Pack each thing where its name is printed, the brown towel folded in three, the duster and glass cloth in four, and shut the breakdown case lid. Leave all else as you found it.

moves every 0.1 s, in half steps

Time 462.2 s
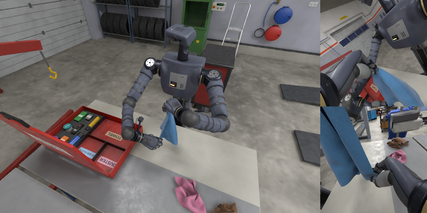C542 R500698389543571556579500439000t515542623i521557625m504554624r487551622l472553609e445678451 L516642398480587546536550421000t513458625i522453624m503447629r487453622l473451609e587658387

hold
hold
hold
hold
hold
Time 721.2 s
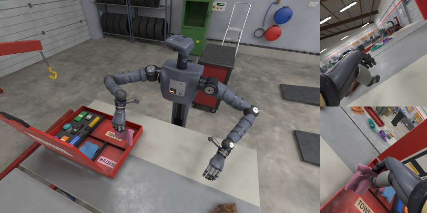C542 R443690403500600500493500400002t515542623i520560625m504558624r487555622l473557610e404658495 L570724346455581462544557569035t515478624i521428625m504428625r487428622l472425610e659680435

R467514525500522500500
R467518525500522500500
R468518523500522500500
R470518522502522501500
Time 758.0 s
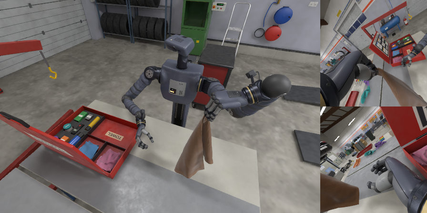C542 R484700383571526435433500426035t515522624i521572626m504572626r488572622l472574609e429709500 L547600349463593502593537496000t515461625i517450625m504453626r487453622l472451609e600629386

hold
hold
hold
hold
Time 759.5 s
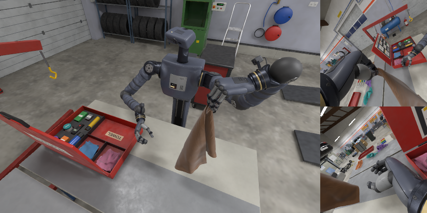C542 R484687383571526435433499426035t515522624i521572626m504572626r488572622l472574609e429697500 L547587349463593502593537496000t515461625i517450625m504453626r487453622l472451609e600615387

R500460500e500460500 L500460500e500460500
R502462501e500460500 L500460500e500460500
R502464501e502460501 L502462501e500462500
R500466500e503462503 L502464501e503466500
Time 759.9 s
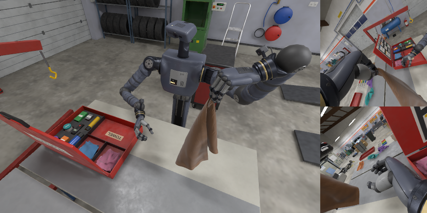C542 R484678383571526435433500426035t515522624i521572626m504572626r488572622l472574609e428688500 L547577349463593502593537496000t515461625i517450625m504453626r487453622l472451609e600607387

R500474500e505466504 L500474500e505474497
R500488500 L500488500
hold
hold
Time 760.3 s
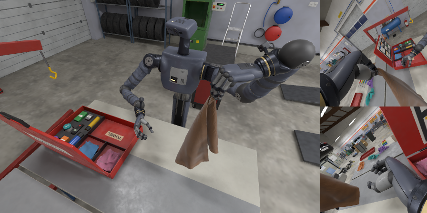C542 R484676383571526435433500426035t515522624i521572626m504572626r488572622l472574609e429684500 L547575349463593502593537496000t515461625i517450625m504453626r487453622l472451609e601604386

hold
L499498502
hold
hold
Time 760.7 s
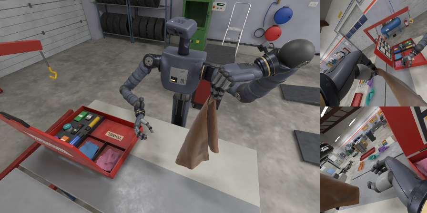C542 R484675383571526435433500426035t515522624i521572626m504572626r488572622l472574609e429684500 L547575349463593502593537496000t515461625i517450625m504453626r487453622l472451609e601603386

hold
hold
hold
hold
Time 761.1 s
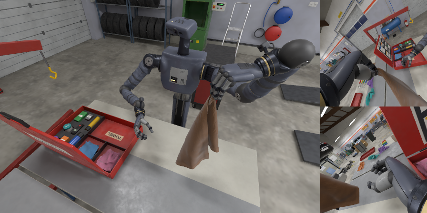C542 R484675383571526435433500426035t515522624i521572626m504572626r488572622l472574609e429684500 L547575349463593502593537496000t515461625i517450625m504453626r487453622l472451609e601603386

hold
hold
hold
hold
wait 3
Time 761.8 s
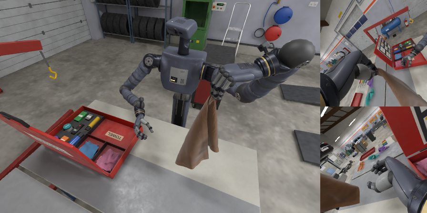C542 R484675383571526435433500426035t515522624i521572626m504572626r488572622l472574609e429684500 L547575349463593502593537496000t515461625i517450625m504453626r487453622l472451609e601603386

hold
hold
hold
hold
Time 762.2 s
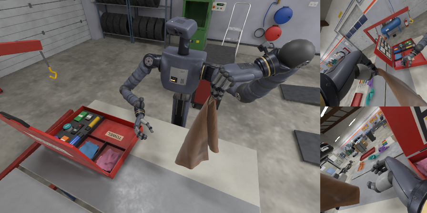C542 R484675383571526435433500426035t515522624i521572626m504572626r488572622l472574609e429684500 L547575349463593502593537496000t515461625i517450625m504453626r487453622l472451609e601603386

hold
hold
hold
hold
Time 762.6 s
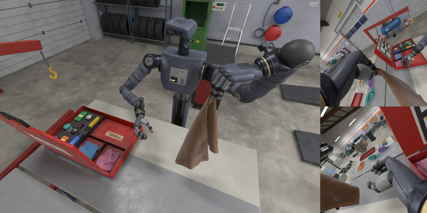C542 R484675383571526435433500426035t515522624i521572626m504572626r488572622l472574609e429684500 L547575349463593502593537496000t515461625i517450625m504453626r487453622l472451609e601603386

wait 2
R500500503501500496500 L499498502
R499502507500500490500 L496498502e506498502
R497508513501502483500 L492500504e509498502
R496512517502502478500 L489500504e504498501
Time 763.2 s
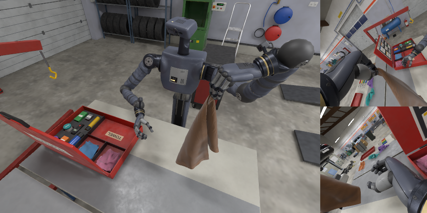C542 R484676384573521435432505427035t515522624i521572626m504572626r488572622l472574609e430685503 L546575350463593502593537496000t515461625i517449625m504453626r487453622l472451609e602603387

R495512522503502471500 L485498506e496500499
R494514523502502466500 L481498508e494502498
R494516523502502466500 L477500507e493502499
R496516525502502466500 L474500507
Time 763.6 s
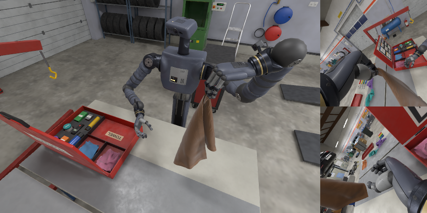C542 R483679389575505434434522428035t515522624i521572626m504572626r488572622l472574609e433688511 L542575351463593502593537496000t515461625i517449625m504453626r487453622l472451609e601603386

R497514526503502464500 L472500509
R497514526503502464500 L474498510
R496516525502502466500 L475500508
R496516525502502466500 L477500507
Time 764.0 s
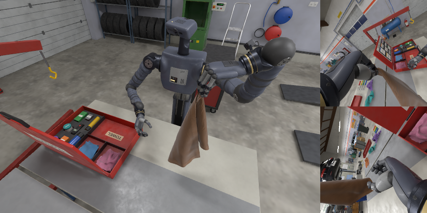C542 R482681394573487433442540429035t515522624i521572626m504572626r488572622l472574609e438691519 L536575353463593502593537496000t515461625i517449625m504453626r487453622l472451609e598604386

R497516523503502464500 L477500507
R500516523503502464500 L475498508
R502516520502504466500 L475498508
R507516516502504466500 L477500507
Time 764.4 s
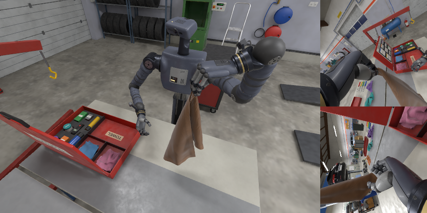C542 R481684399565469431453556431035t515522624i521572626m504572626r488572622l472574609e444693526 L531575354463593502593537496000t515461625i517449625m504453626r487453622l472451609e595604386

R512516510502502466500 L477500507
R517516504502502466500 L477500507
R520518501503502464500 L477500507
R520518501503502464500 L479500506
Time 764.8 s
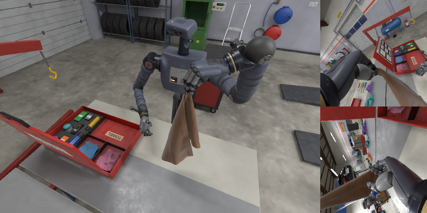C542 R484687400555456429466566433035t515522624i521572626m504572626r488572622l472574609e452697529 L526575355463593502593537496000t515461625i517449625m504453626r487453622l472451609e593604386

R520518501502502466500 L479498506
R522516502502502466500 L479498506
R522516502502502466500 L482498506
R522518502504502467500 L485500506
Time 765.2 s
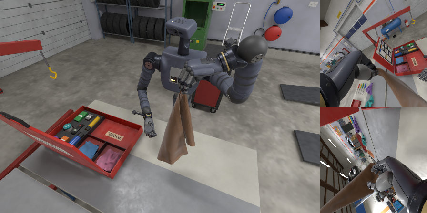C542 R488690400539443427487575435035t515522624i521572626m504572626r488572622l472574609e461700530 L521575357463593502593537496000t515461625i517449625m504453626r487453622l472451609e590604386

R523516500503502464500 L486500504
R523516500503502464500 L486500504
R520516501502502466500 L486498504
R520516501502502466500 L485498506
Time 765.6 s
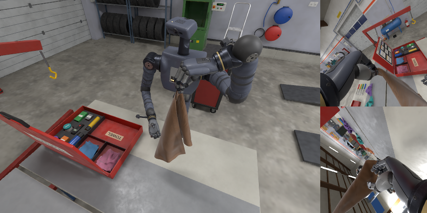C542 R492693400524437426504577436035t515522624i521572626m504572626r488572622l472574609e468702530 L519575357463593502593537496000t515461625i517449625m504453626r487453622l472451609e588604386

R522514502503502464500 L483500505
R523514500505502465500e523502498 L486500504
R523514498504502467500e516502493 L486500504
R521514494502502468500 L486500504
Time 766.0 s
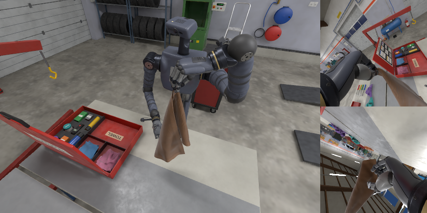C542 R496697400503435424525574438035t515522624i521572626m504572626r488572622l472574609e473702529 L515575359463593502593537496000t515461625i517449625m504453626r487453622l472451609e587604386

R519516489501502470500 L483500505
R520514485503502471500 L483498505
R519514479503502471500e511508473 L486498504
R520514475501500473500e501508467 L488500506
